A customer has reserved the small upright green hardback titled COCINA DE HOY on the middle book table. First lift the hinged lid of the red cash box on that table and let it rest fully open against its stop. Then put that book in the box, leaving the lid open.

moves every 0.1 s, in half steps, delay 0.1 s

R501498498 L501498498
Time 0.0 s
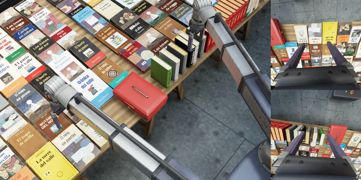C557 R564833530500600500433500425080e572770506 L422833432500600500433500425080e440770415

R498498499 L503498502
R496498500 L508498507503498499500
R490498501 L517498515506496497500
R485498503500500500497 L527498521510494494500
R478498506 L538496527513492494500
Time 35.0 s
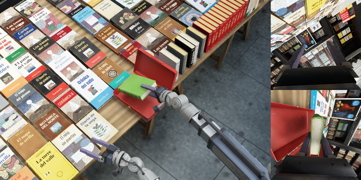C557 R501889507432542561469409528031e558863449 L437869421412509546455455423079e507863373

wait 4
R499492497
hold
hold
hold
R498496499
R497500501498500499500
R495504501497500498500
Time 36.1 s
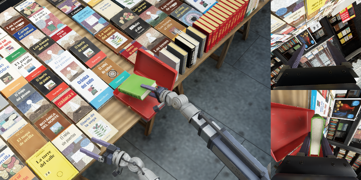C557 R501889507432542561469409528031e558863449 L437869421412509546455455423079e507863373

R495504501497500498500
R495504501498500496500
R496506502498500496500
R496506502498500496500
R496504502498500496500
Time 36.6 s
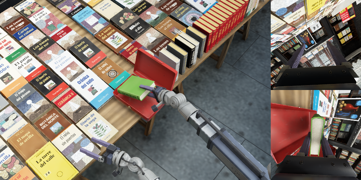C557 R500892508434546559466411531031e556863451 L437869421412509546455455423079e507863373

R496504502497500498500
R496504502497500498500
R496506502498500496500
R496506502498500496500
R496504502498500496500
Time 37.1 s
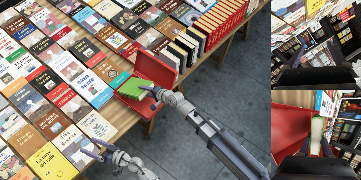C557 R498895509436551557462414534031e553863453 L437869421412509546455455423079e507863373

R498504503497500498500
R497504501497500498500
R497504501497500498500
R497502501499500497500
R499502502499500497500
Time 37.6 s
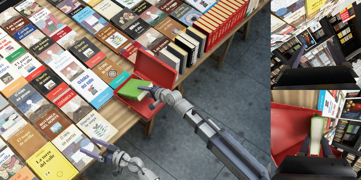C557 R498898510438555555459417537031e552863455 L437869421412509546455455423079e507863373

R499502502499500497500
R499502502498500499500
R498500499498500499500
R498500499498500499500
R498500499
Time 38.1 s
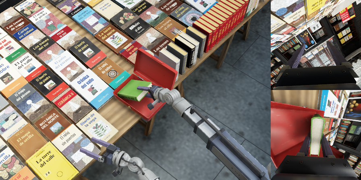C557 R497900510439558554457419539031e550863457 L437869421412509546455455423079e507863373

hold
R501496498
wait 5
R500498500500500500515
R500498500500500500510
hold
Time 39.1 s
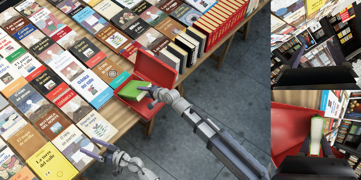C557 R497900510440559554456419539031e550863457 L437869421412509546455455423079e507863373

R503500499500500500511
hold
R501500498498500499511
R499502497
R499502497498500499507
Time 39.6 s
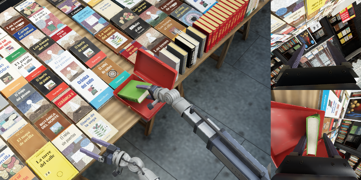C557 R497900510440559554456419540052e550863457 L437869421412509546455455423079e507863373

R499504497498500496500
R499506497498500496506
R498506499498500496500
R500506500497500498505
R501508498495500497500
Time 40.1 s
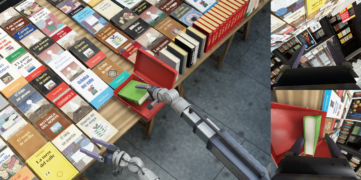C557 R497902510441562553454421541071e549863457 L437869421412509546455455423079e507863373

R503508499496500495504
R500508500496500495500
R500508500496500495500
R497510501496500495500
R499510502495500493504
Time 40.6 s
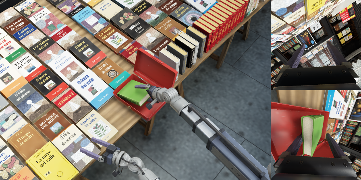C557 R497904510444566550451425544076e548863459 L437869421412509546455455423079e507863373

R499512502495500493500
R500512500494500494500
R498512499494500494500
R498512499492500493500
R500512500493500491500
